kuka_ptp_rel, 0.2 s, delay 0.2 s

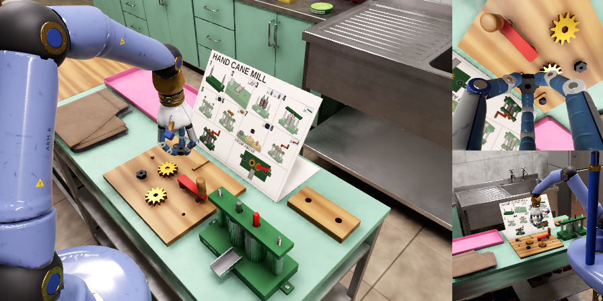R joints -38 30 -14 97 9 53 -86, 487 222 128, 1 1 -100, -28 96 1, 18, tips 0 -17 146, 15 9 146, -15 9 145. Torso joints 584. Base. Camera 116 -414 720, 49 59 -64, 74 -67 -5

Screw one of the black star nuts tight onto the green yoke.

PTP_REL {A1 2.71, A2 -4.31, A3 -2.07, A4 3.47, A5 -0.19, A6 1.03, A7 -10.61}
GRIP(3.6)
